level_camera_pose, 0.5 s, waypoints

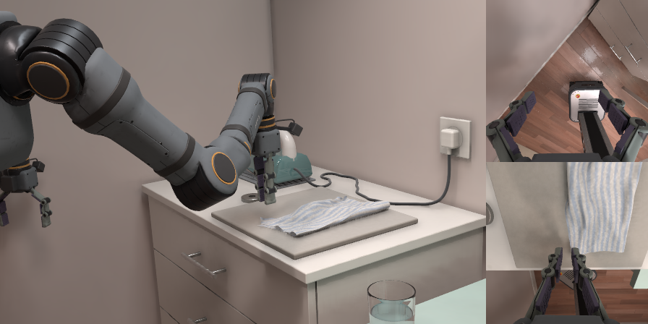R 25 389 1322, 2 100 2, 47 1 -88, 17. L -569 479 1485, 0 100 0, 97 0 -25, 106. Camera 1312, -2 23 97, 100 7 0
R506597580502600502547501412017 L358620621500600500597500475106

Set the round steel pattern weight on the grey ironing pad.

R507596582503600502547500412017
